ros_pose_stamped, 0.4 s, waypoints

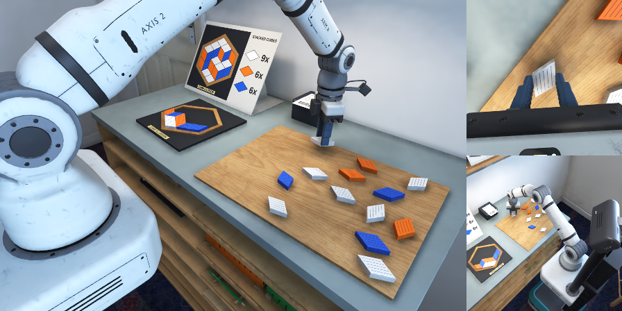R 713 -50 46, 0 0 -100, -63 -77 0, 33. Base. Camera 36 -431 466, 55 63 -54, 74 -67 -2
pose: {position: {x: 0.7127, y: -0.0502, z: 0.0455}, orientation: {x: -0.942, y: 0.336, z: 0.002, w: 0.001}}
gripper: {position: 0.0333}
base: {forward: 0.0000, left: 0.0000, turn_left: 0.000}

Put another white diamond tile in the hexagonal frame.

pose: {position: {x: 0.6872, y: 0.0003, z: 0.0765}, orientation: {x: -0.933, y: 0.359, z: 0.002, w: 0.001}}
gripper: {position: 0.0308}
